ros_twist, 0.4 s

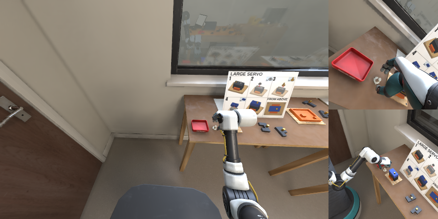R 523 -286 46, 0 0 -100, 100 2 0, 43, tips 15 18 124, 24 75 125, 6 76 125, -10 40 66, -21 39 60. Base. Camera 108 3 600, 68 5 -73, 7 -100 -1

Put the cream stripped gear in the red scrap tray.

twist: {linear: {x: -0.004, y: -0.002, z: -0.041}, angular: {x: 0.00, y: 0.00, z: 0.00}}
gripper: {position: 0.028}
thumb: {thumb_x: 0.001, thumb_y: 0.027, thumb_z: -0.006}
index: {index_x: 0.000, index_y: -0.015, index_z: -0.003}
middle: {middle_x: 0.000, middle_y: -0.013, middle_z: -0.003}
ring: {ring_x: 0.000, ring_y: 0.000, ring_z: -0.006}
little: {little_x: -0.001, little_y: 0.000, little_z: -0.005}
cmd_vel: {linear: {x: 0.000, y: 0.000}, angular: {z: 0.000}}
